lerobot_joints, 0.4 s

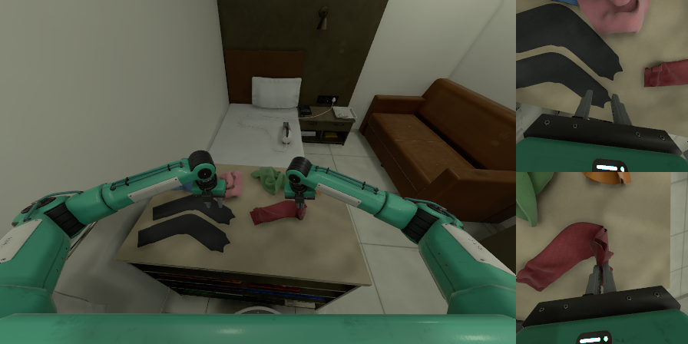R joints 55 33 -70 102 56 -105 72, 547 -176 909, 0 -19 -98, -18 -96 19, 6. L joints 60 41 -72 111 68 -95 66, 521 170 952, 0 0 -100, 0 -100 0, 36. Torso joints 723. Base. Head 0 45. Camera 137 0 1517, 70 0 -71, 0 -100 0
{"right_j1.pos": 54.8, "right_j2.pos": 33.4, "right_j3.pos": -69.5, "right_j4.pos": 102.4, "right_j5.pos": 56.1, "right_j6.pos": -105.1, "right_j7.pos": 71.7, "right_grip.pos": 5, "left_j1.pos": 60.4, "left_j2.pos": 41.2, "left_j3.pos": -72.0, "left_j4.pos": 111.3, "left_j5.pos": 68.4, "left_j6.pos": -95.3, "left_j7.pos": 65.6, "left_grip.pos": 32, "t1.pos": 723.3, "forward.pos": 0.0, "left.pos": 0.0, "turn_left.pos": 0.0, "pan.pos": 0.1, "tilt.pos": 45.0}

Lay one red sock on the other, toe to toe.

{"right_j1.pos": 60.7, "right_j2.pos": 25.5, "right_j3.pos": -78.6, "right_j4.pos": 96.2, "right_j5.pos": 57.5, "right_j6.pos": -104.2, "right_j7.pos": 71.7, "right_grip.pos": 6, "left_j1.pos": 60.4, "left_j2.pos": 41.2, "left_j3.pos": -72.0, "left_j4.pos": 111.3, "left_j5.pos": 68.4, "left_j6.pos": -95.2, "left_j7.pos": 65.6, "left_grip.pos": 32, "t1.pos": 724.0, "forward.pos": 0.0, "left.pos": 0.0, "turn_left.pos": 0.0, "pan.pos": 0.1, "tilt.pos": 45.0}
